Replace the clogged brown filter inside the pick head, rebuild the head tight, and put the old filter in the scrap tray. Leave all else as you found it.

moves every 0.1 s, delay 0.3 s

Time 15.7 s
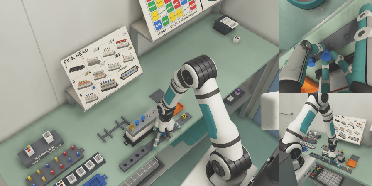C551 R534849460500600500433500575015t500485643i600468640m510513645r491513644l405469643e555692427

Rt500498501l491497493
R500491500t500499501r499501501l494498495
R500480500i504499497
R498467500i504499496
R495457501i504498496
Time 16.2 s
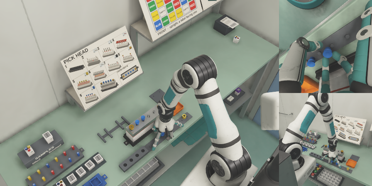C551 R534849460500600500433500575031t500476646i608465634m514519646r487519646l390465632e555692426

R489453503
R483454505
R475458508
R468463510
R463473512
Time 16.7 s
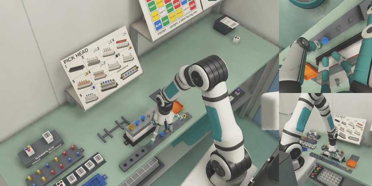C551 R530829461500600500433500575032t500476647i612463630m514519646r486520647l388464630e562680413

R459484513
R465496511
R477505508
R489507504
hold
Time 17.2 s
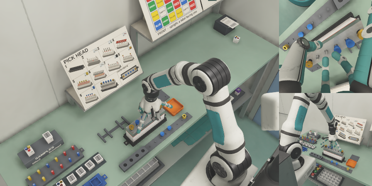C551 R511814467501600500433500575032t500476647i613463629m514519646r486520647l388464630e557681411

hold
R502503500
R501509500500500501500
R500511500
R501509500t500502500m499499500r501498500
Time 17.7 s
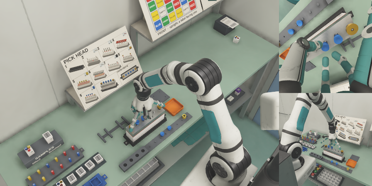C551 R506817468500600500433500575032t500476647i613463629m514519646r486520647l388464630e554683413

R501506500t500505500m497496500r503495500
R501505500t500508500m495493500r505492500
Rt500510500m494491500r505493500
Rt500505500m497496500
Rt500501499m499499499
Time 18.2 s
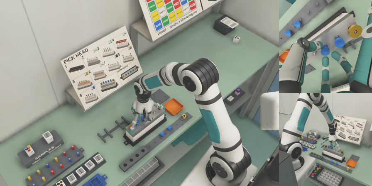C551 R506822468500600500433500575027t500479647i613463629m513517647r487517647l388464630e552685415

Rt500511493i498501502m494492494r507490493l502500502
Rt500522485i495502505m488484487r513483486l506502505
Rt500529479i494502505m484479482r516478481
R502499499i494502505m485480483l506502505
Rt500527481i494502505m485481484l506502505
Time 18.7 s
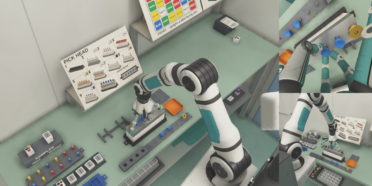C551 R506822469500600500433500575017t500484647i612463630m510513646r490513647l388464630e552686415

R500496499i494502505l506502505
R499492498i494502505l506502504
R499491498l505502504
R500492498
R500494499l504501503
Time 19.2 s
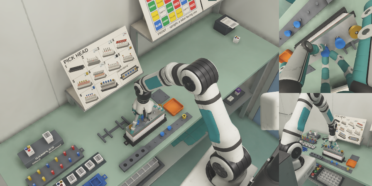C551 R506822468500600500433500575015t500485646i603466637m510512646r491512646l398467638e553685415

R501495500l501500500
R501497500
hold
hold
R506498496500499500500
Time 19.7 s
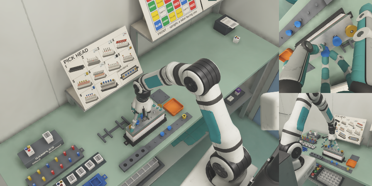C551 R506818468500600500433500575015t500485646i600468640m510512646r491512646l403469642e553684413

R512497492500498500500
R520500487500497500500
R526506482500497500500
R531516479500497500500
R532526479500498500500
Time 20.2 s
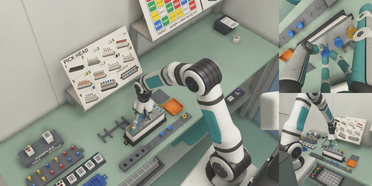C551 R509818466500600500432500573015t500485646i600468640m510512646r491512646l406470644e556682411

R527535482500498500500
R521540485500498500500
R515541490500498500500
R510538494
R505529497
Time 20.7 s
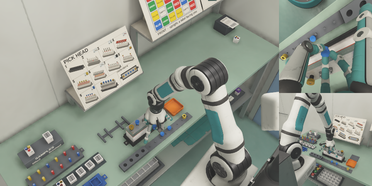C551 R523831455500600500428500570015t500485646i600468640m510512646r491512646l406470644e556683414

R502520499t500520487m488486489r512484488l496499497
R501512499501499500500t500507496m496495497r504494496l498499499
R501508499t500499500m500501500r500501500l499500500
R501504500
Rm500501500r500501500
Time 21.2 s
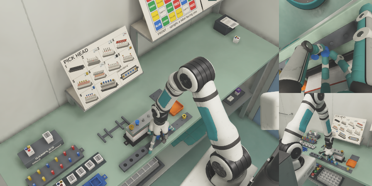C551 R527848453500600500427500569015t500485646i600468640m510512646r491512647l406470644e550691423

R501500500t500500499m500501500
Rt500497500i503499498m502502500r497503500l496498497
Rt500493500i506498495m504506500r495506499l491497494
Rt500492500i509497493m504506500l490497493
Rt500496500m502504500r498504500l491497493
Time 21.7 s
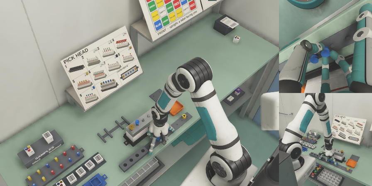C551 R527849453500600500427500568020t500482646i600468640m511514646r490514647l406470644e550692423

R501497499l494498495
R501488499i504499496
R500477500500501500500i504499496l489496491
R496464501l491497492
R493455502499501500500i502499498l492497493
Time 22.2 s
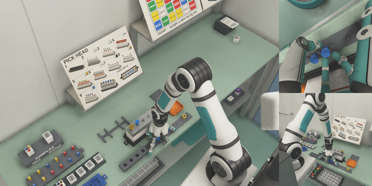C551 R527849453500600500427500568033t500476646i608465634m514520646r486520647l397467638e551691422

R487452504499502500500
R481454506500502500500
R473460509500502500500
R467466511500502500500
R462476513500502500500
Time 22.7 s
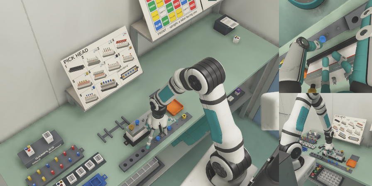C551 R522827455500600500429500570033t500476646i607465635m514520646r486520647l388463630e559679409

R460487513500503500500
R468499510499503500500
R480506506499502501500
R492506503500501501500
hold
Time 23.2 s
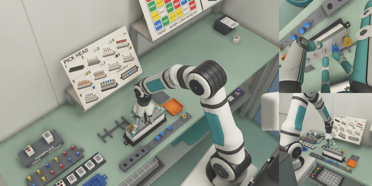C551 R503814461501600500432500573033t500476646i607465635m514520646r486520647l387463629e553682409

hold
hold
R501504500
R501509500
R501510500
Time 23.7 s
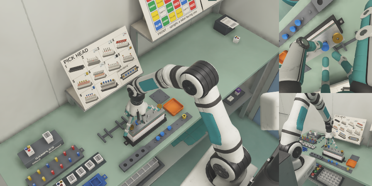C551 R499816462500600500433500574033t500476646i607465635m514520646r486520647l387463629e551683410

R501508500i506498494r501498500
R502507500t500504501m497496501r503496500
R502505500t500508501m495494501r505493500
Rt500510500m494491500r506491500
R501500500t500506500m496495500r503495500
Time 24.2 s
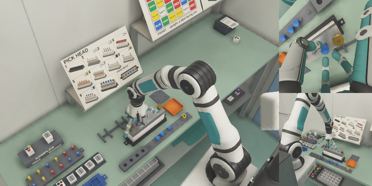C551 R499821462500600500433500574032t500476646i607465634m514520646r486519647l387463629e549685412

Rt500501499m496495499r502497499
Rt500512493i503499497m494492494r506492494l501501501
Rt500522485i501500500m488484487r512484487l504502504
Rt500530478i497501502m484479481r516479482l507502506
Rt500528480i495502504m485479483l506502505
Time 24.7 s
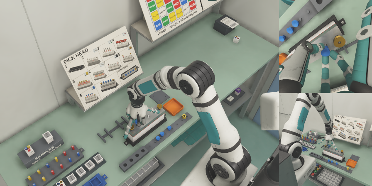C551 R499822462500600500433500574018t500482647i608465633m510513648r490513648l387463629e549685412

Ri494502505l506502505
R500496498i494502504r515481484l506502505
R498493497i494502504l506502505
R497491497
R497491497t500524484i494502504m487481485r515483486
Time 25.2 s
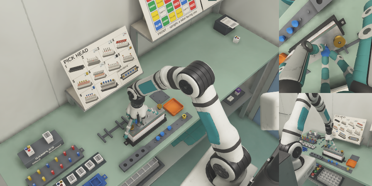C551 R499822462500600500433500574015t500485646i604466637m509513646r491512646l395466636e549685412

R498493497i494502504
R500495499t500519488m489485489r512487490l501500501
Ri498501501
R502498500
hold
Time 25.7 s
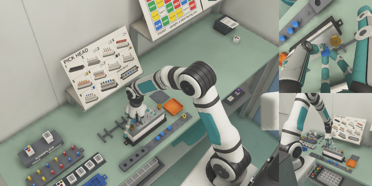C551 R497819460500600500433500574015t500484646i595469643m509513647r491512646l400468640e550684410

Ri499500500
hold
R505498497
R510497494500499500500i497501501
R519499489500498500500
R526505484500497500500
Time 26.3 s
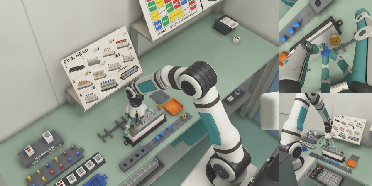C551 R498818460500600500433500574015t500484646i592470644m509513647r491512646l402468642e551683410

R531514480500497500500
R533524479500497500500
R530533482500498500500
R524539485500498500500
R516541490500498500500
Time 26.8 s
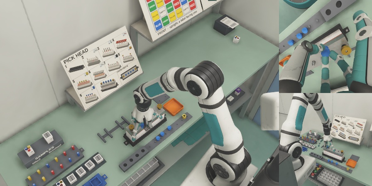C551 R510822453500600500430500571015t500484646i589471645m509513647r491512646l402468642e555680407

R511540494t500522486m487483486r514485487
R506532497500499500500t500524483m486481484r515483485
R503522498t500522486m487482486r513484487
R502513499t500510495m494492495r506493495l499500500
R501508499t500499500m500500501r500500501
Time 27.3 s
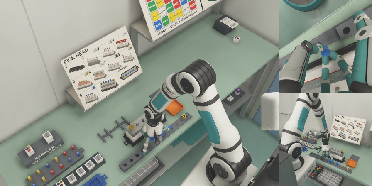C551 R519843447500600500428500569015t500485646i589471645m509513647r491512646l402468642e548689417

R501504500m500501500r500501500
R501502500t500499500m500501500r500501500
Rt500500499m500501499r500501499l501500501
Rt500498499m501502499r499502499
Rt500494499i506498497m504506499r496506499l497499498
